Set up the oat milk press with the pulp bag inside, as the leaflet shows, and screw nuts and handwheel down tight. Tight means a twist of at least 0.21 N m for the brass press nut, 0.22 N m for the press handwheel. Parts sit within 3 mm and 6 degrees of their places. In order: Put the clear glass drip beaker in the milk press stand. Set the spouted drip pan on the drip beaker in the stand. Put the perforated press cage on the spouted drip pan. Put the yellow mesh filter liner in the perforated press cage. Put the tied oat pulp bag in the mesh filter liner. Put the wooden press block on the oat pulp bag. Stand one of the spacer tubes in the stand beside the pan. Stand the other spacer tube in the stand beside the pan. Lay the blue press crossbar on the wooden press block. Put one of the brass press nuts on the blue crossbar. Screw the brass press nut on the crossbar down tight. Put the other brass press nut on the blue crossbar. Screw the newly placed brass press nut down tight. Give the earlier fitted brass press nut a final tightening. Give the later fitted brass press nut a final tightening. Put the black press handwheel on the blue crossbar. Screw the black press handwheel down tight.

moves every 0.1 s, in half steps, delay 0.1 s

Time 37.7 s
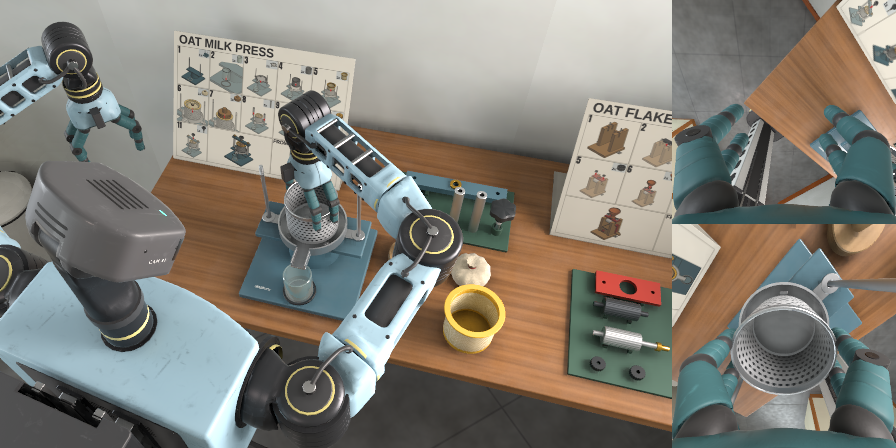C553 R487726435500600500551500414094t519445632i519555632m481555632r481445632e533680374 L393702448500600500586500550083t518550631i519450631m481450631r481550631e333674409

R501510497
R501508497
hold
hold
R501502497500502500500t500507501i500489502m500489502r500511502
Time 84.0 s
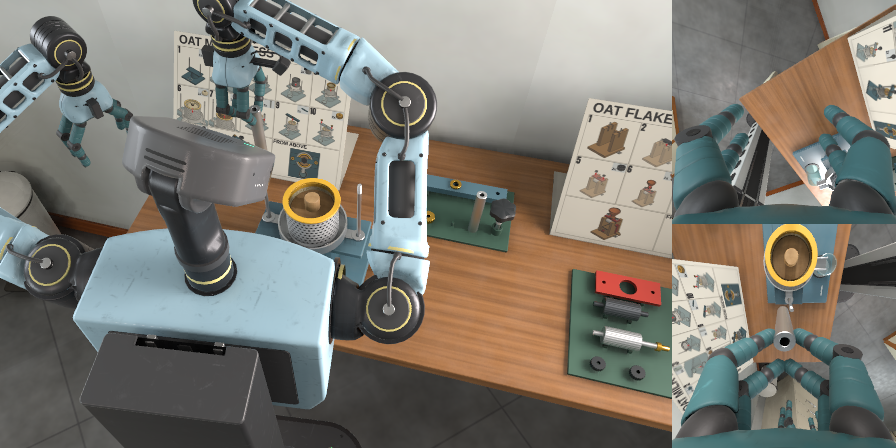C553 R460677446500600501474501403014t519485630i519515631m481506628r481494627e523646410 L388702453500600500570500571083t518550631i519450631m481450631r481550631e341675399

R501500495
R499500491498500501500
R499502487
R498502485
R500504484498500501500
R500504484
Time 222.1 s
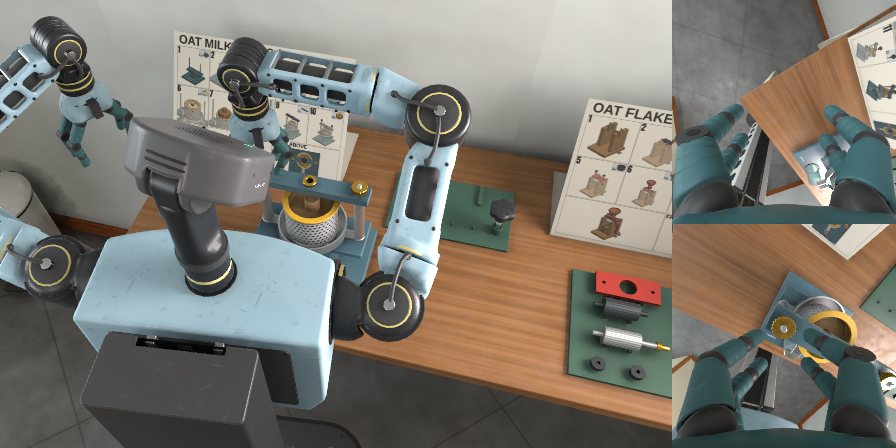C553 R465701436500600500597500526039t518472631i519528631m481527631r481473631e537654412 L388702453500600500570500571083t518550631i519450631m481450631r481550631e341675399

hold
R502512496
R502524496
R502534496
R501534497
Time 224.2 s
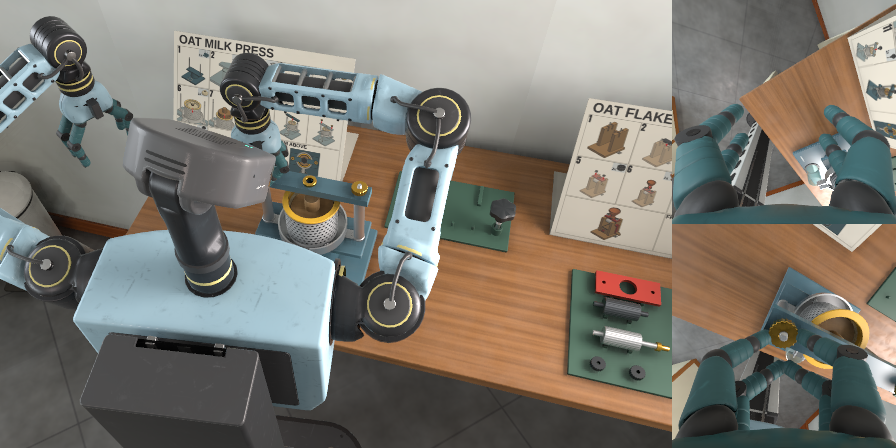C553 R464708435501600500599500517021t518481630i519518630m481505625r481495625e537656413 L388702452500600500570500571083t518550631i519450631m481450631r481550631e341675399

hold
R502496503501504502500
hold
hold
hold
R502500499500500500500
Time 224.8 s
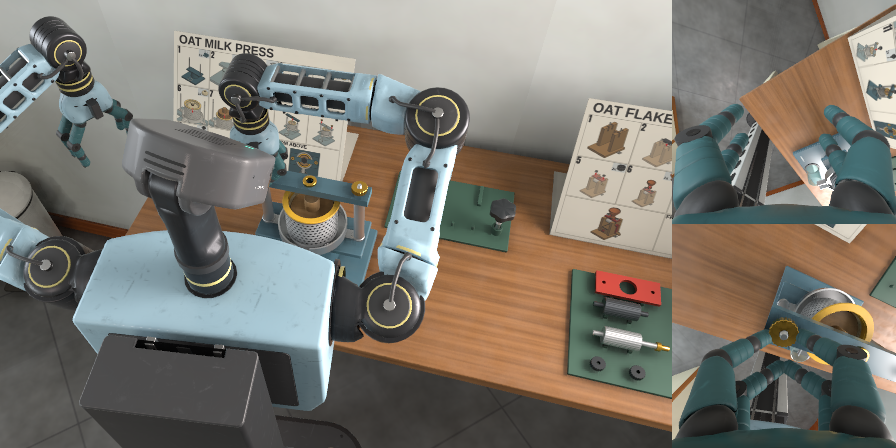C553 R464708435500600499599500513021t518482630i519518630m481505625r481495625e537656413 L388702452500600500570500571083t518550631i519450631m481450631r481550631e341675399

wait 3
R502500499500500500500
hold
Rm500479486r500521486
Rm500480486r500520486
Rt501524490i500463478
Rt500512496i500479492m500491494r500509494
Rt500499500i500500499m500503500r500497500
Rt500498500i500502500m500506500r500494500
Rt500496500i500504500m500507501r500493501
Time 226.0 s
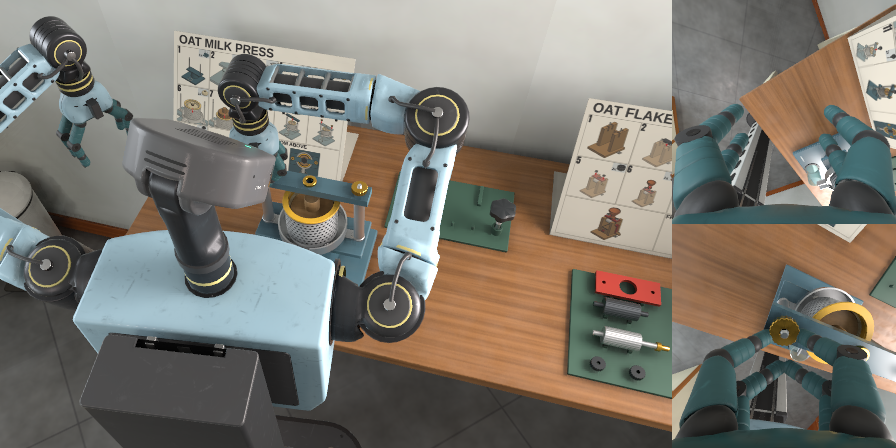C553 R464708435501600499599499513023t518481630i519520630m481507625r481493625e537656413 L388702452500600500570500571083t518550631i519450631m481450631r481550631e341675399

Rt500494500i500506500m500513502r500487502
Rt501492501i500507501m500514504r500486504
Rt501493501i500507501m500513504r500487504
Rt500499501i500506501
Ri500505501m500505502r500495502
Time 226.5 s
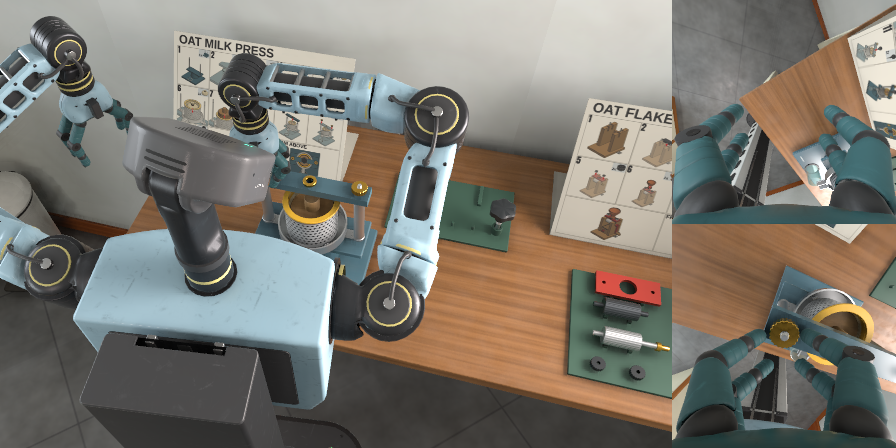C553 R464708435501600499599499513038t519472631i519527631m481523629r481477629e537656413 L388702453500600500570500571083t518550631i519450631m481450631r481550631e341675399

Rt500502500
hold
hold
R505498504501504502500t500512500i500489500m500489500r500511500
R506494510502506503500i500488500
R505494511t500507500i500488500m500489500r500511500
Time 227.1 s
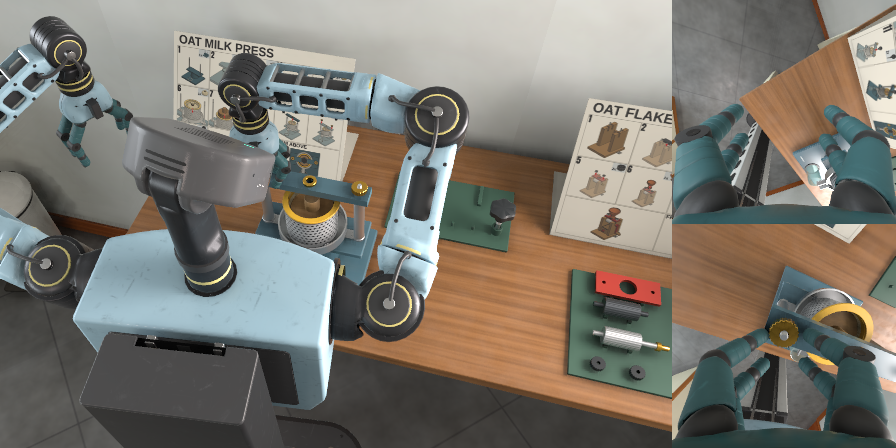C553 R464708436500600500599500512027t518479632i519522631m481520631r481480631e537656412 L388702452500600500570500571083t518550631i519450631m481450631r481550631e341675399

Rt500498499i500494500m500495500r500504500
R505498504501504502500t500509497i500492497m500494498r500506498
Rt500520493i500477490m500481491r500519491
R501500497502510499500t500530487i500465480m500469481r500531481
R501498497502516499500t500531484i500463477m500471480r500530480
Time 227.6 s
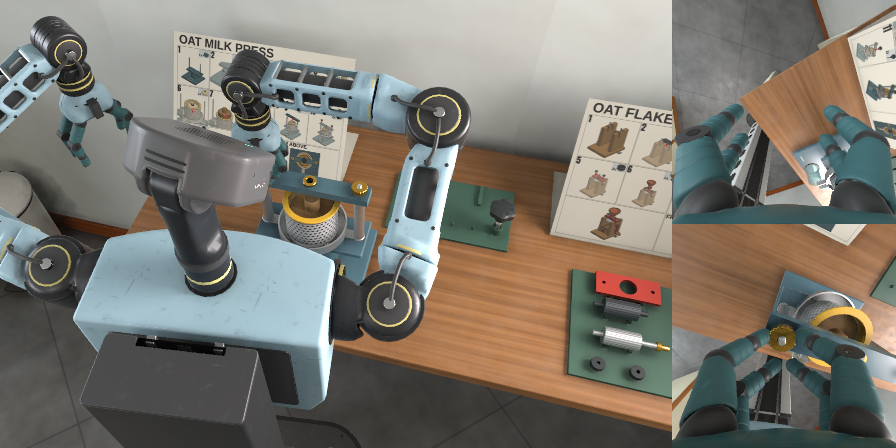C553 R464708437499600500600501509022t518480631i519518631m481505627r481495627e537656412 L388702453500600500570500571083t518550631i519450631m481450631r481550631e341675399

R502498496t500529485m500476484r500524484
Rt500528486m500478485r500523485
R504498495500504500500
Rm500477484r500523484
hold
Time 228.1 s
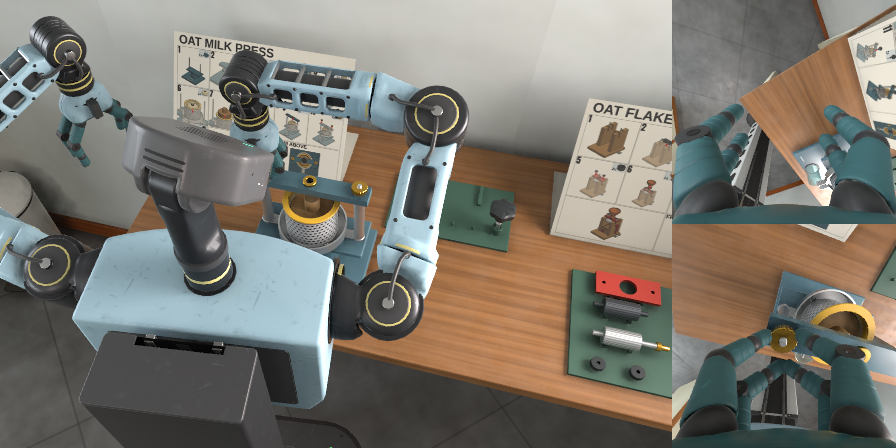C553 R464708437500600501600500503021t518481631i519518631m481505626r481495626e537655412 L388702453500600500570500571083t518550631i519450631m481450631r481550631e341675399

hold
R502498496500500500500
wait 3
Rt500518493i500475488m500485491r500515491
Rt500503499i500495499m500497499r500503499
Rt500498500i500502500m500502500r500498500
Rt500496500i500503500m500505500r500495500
Rt500493500i500507500m500512501r500488501
Rt500493500i500507500m500515503r500485503
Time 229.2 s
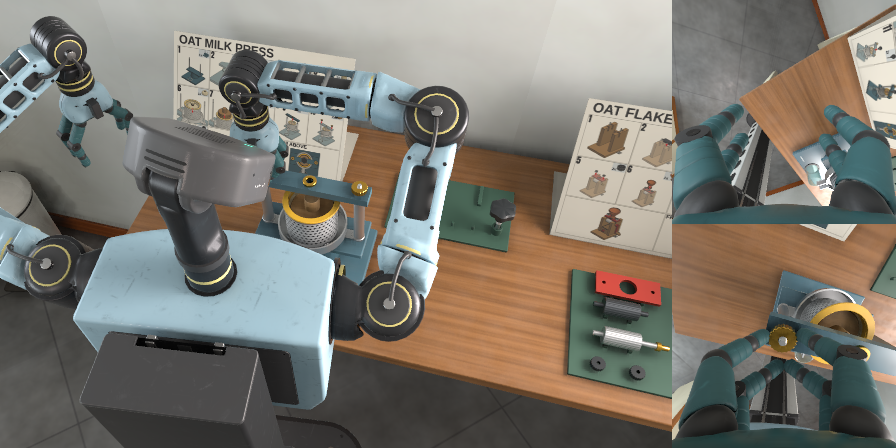C553 R464708437500600500600500503030t518476631i519522631m481510627r481490627e537655412 L388702452500600500570500571083t518550631i519450631m481450631r481550631e341675399

Rt501496500i500504500m500514504r500486504
Rt501500500m500510503r500490503
hold
hold
R503500493t500509500i500489500m500491501r500509501
R504502488500502500500t500512500i500488500m500489500r500511500
